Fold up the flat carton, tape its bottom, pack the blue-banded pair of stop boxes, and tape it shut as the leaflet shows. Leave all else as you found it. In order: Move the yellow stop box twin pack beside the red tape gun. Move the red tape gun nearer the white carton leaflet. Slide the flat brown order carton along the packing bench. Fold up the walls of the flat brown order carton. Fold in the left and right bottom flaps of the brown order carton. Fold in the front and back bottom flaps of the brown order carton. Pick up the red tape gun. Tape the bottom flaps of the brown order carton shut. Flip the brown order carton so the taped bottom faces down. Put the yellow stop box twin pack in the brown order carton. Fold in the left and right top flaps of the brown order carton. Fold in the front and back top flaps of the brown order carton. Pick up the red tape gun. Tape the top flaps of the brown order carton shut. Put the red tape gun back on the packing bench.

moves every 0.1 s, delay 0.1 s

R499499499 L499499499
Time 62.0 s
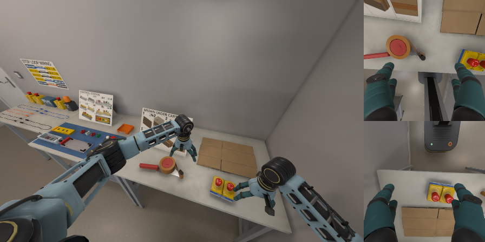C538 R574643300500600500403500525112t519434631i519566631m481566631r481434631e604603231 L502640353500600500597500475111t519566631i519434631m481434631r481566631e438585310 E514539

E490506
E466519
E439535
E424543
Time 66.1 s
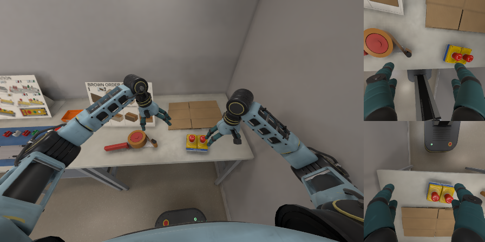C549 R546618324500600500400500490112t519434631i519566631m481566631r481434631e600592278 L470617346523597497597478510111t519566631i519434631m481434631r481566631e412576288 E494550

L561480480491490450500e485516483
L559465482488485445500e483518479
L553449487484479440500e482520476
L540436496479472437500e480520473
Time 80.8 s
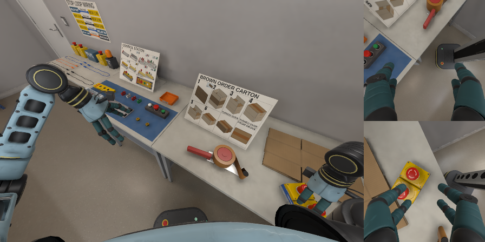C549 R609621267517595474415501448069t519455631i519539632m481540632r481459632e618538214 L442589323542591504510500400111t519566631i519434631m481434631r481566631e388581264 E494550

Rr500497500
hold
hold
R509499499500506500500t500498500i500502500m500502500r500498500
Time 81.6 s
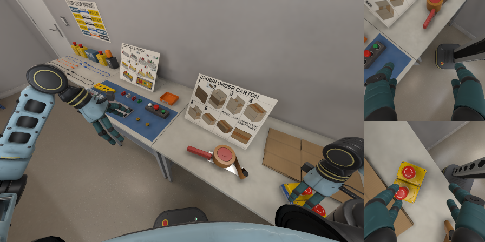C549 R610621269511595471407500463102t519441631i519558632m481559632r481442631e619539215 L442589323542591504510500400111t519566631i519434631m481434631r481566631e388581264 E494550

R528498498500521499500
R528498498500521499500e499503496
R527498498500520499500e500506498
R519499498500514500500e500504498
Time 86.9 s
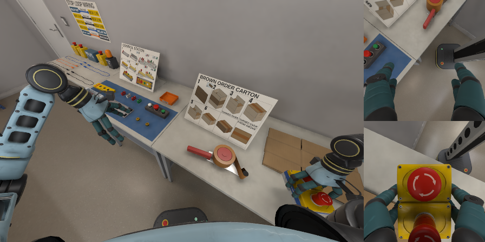C549 R611624274496595469401501516085t519450631i519551632m481551632r481449632e622542221 L442589323542591504510500400111t519566631i519434631m481434631r481566631e388581265 E494550

R442500525501525501500
R442499525501525501500
R442499525500524501500
R442499526500524501500
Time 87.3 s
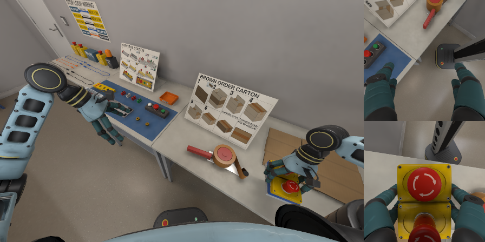C549 R593624282488595472409501542085t519450631i519551632m481551632r481449632e625546230 L442588323542591504510500400111t519566631i519434631m481434631r481566631e388581265 E494550

R442500526501524501500
R442500526501525501500
R442500525501525501500
R442499524501525501500
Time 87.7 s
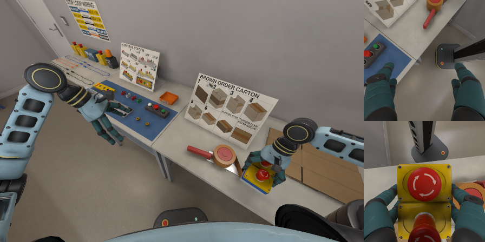C549 R575625291481595476424501565085t519450631i519551632m481551632r481449632e626550243 L442588323542591504510500400111t519566631i519434631m481434631r481566631e388581265 E494550

R442499525501525501500
R442499525501525501500e489509550
R442500525501525501500
R442499525501524501500
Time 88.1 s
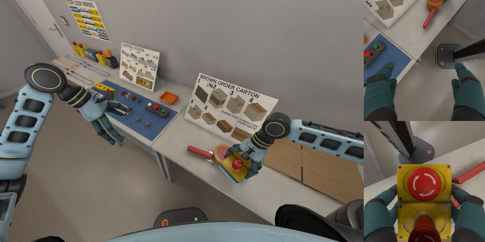C549 R557625300475595482444501583085t519450631i519551632m481551632r481449632e624554258 L442588323542591504510500400111t519566631i519434631m481434631r481566631e388581264 E494550

R442499525501524501500
R442499525501524501500
R442499526501525501500
R441499525501525501500e466508548
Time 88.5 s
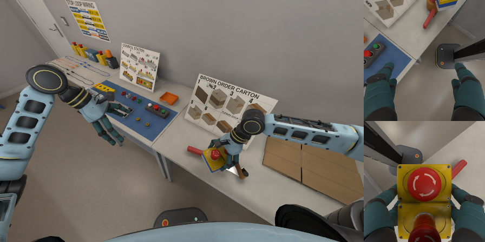C549 R539626308472595489468501595085t519450631i519551632m481551632r481449632e618557275 L442589322542591504510500400111t519566631i519434631m481434631r481566631e388581264 E494550

R441499526501525501500
R442499525502525501500
R442499525502524501500
R442499525502524501500
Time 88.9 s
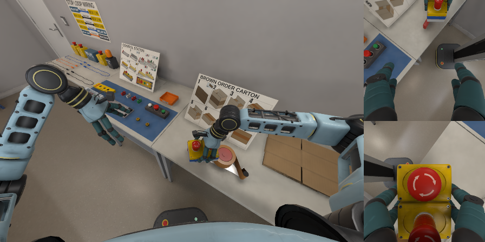C549 R520627317470595497495501600085t519450631i519551632m481551632r481449632e606560290 L442589322542591504510500400111t519566631i519434631m481434631r481566631e388581264 E494550

R442499525501524501500
R442499525501525501500e446506531
R442499525501525501500e442504528
R442499525502525500500
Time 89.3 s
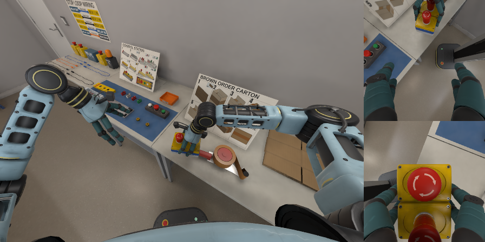C549 R502627325470595506521501598085t519450631i519551632m481551632r481449632e591563301 L442589322542591504510500400111t519566631i519434631m481434631r481566631e388581264 E494550

R442499525502525500500
R445502524502523501500
R460521517501517501500
R478541509501510501500
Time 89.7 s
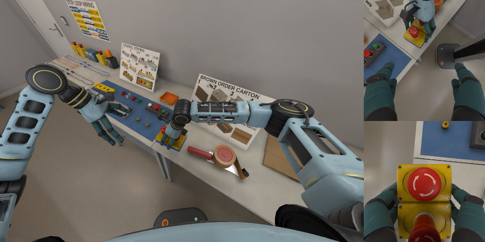C549 R484628334474596514547500588085t519450631i519551632m481551632r481449632e572565308 L442589322542591504510500400111t519566631i519434631m481434631r481566631e388581264 E494550

R493550503e483522496
R500546500
R502536500
R501528499t500529499i500456495m500457495r500542495
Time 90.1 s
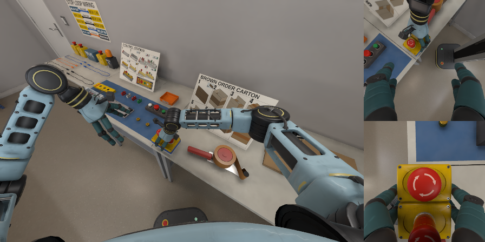C549 R478641337475595516555500584085t519450631i519551632m481551632r481449632e564571308 L442589322542591504510500400111t519566631i519434631m481434631r481566631e388581264 E494550

R501518499t500510501i500485501m500485501r500515501
Rt500499500i500501500m500501500r500499500
Rt500497500i500503500m500503500r500497500
Rt500495500i500504500m500504500r500495500
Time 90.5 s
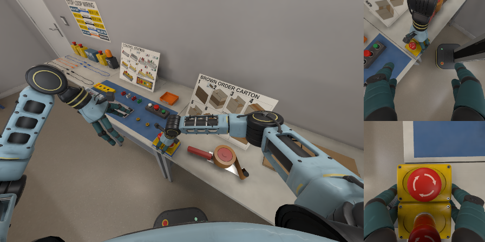C549 R478649337475595517555500584088t519449631i519552632m481552632r481448632e563575307 L442589322542591504510500400111t519566631i519434631m481434631r481566631e388581264 E494550

Rt500486500i500512500m500512500r500487500
Rt500488500i500512500m500513500r500486499
Rt500493499i500507499m500508499r500493499
R501495499m500502499
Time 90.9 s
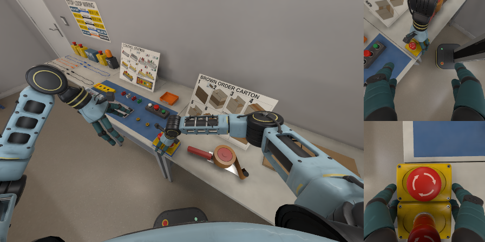C549 R478649337474595517555500584111t519436631i519563632m481563632r481437632e563575307 L442589322542591504510500400111t519566631i519434631m481434631r481566631e388581264 E494550

R501476499t500501500
R501453499m500499500
R501436499e509471508
R500431499e507468508
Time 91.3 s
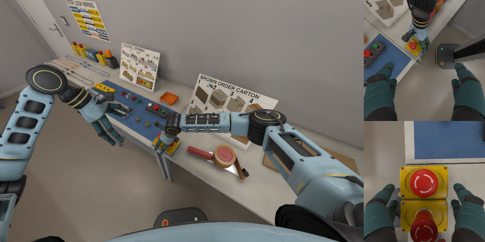C549 R478643337474595517555500584112t519435631i519564631m481565631r481435631e564573307 L442589322542590504510500400111t519566631i519434631m481434631r481566631e388581264 E494550

R500448499e504474506
hold
hold
R501496499
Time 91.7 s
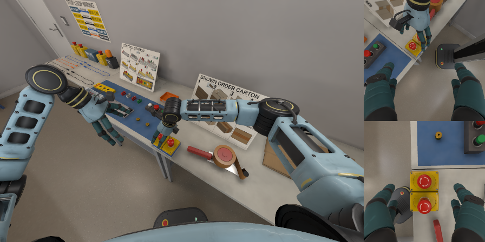C549 R478626337474595517555500584112t519436631i519564631m481564631r481435631e566564309 L442589322542591504510500400111t519566631i519434631m481434631r481566631e388581264 E494550

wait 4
R502499499
hold
hold
hold
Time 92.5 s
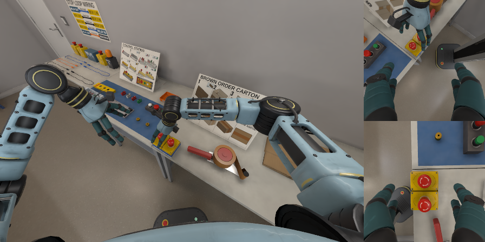C549 R478625337474595517554500584112t519436631i519564631m481564631r481435631e566563309 L442589322542591504510500400111t519566631i519434631m481434631r481566631e388581264 E494550

R506500498500492499500t500506500i500493500m500494500r500506500
R510500497500485497500t500512500i500487500m500488500r500512500
R513500496499479496500t500512500i500488500r500512500
R513499496499476495500t500512500i500488500m500489500r500511500
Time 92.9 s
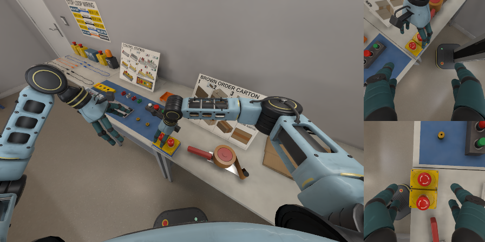C549 R480625336475596514546499589096t519444631i519556631m481557632r481443632e567563309 L442589322542590504510500400111t519566631i519434631m481434631r481566631e388581264 E494550

R513499496499475495500t500512500i500488500m500490500r500511500
R514500496499475495500t500512500i500488500m500489500r500511500
R514500496499475495500t500512500i500488500m500489500r500511500
R514500495499476495500t500505500i500490500m500489500r500511500
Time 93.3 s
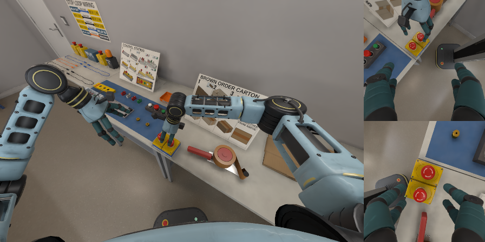C549 R484625335477597507521498598068t519458631i519543631m481545632r481455631e569563309 L442589322542591504510500400111t519566631i519434631m481434631r481566631e388581264 E494550

R513500495500476495500t500505500i500495500m500491500r500504500
R513500495500476495500t500503500i500496500m500496500r500504500
R513500495500475495500t500501500i500498500e500494501
R514499496500475495500t500507499i500489498m500491498r500511498
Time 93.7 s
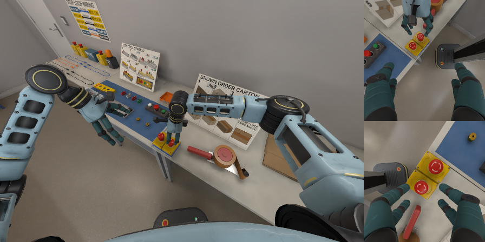C549 R488625334482598500490498599055t519465631i519535631m481536632r481463632e571562309 L442589322542591504510500400111t519566631i519434631m481434631r481566631e388581264 E494550

R513499496501475495500t500501500i500499500m500498500r500503500
R514500496501476495500t500507499i500491499m500491499r500509499
R513500495502476495500t500498500i500504500m500502500r500498500
R513500495502476495500i500504500
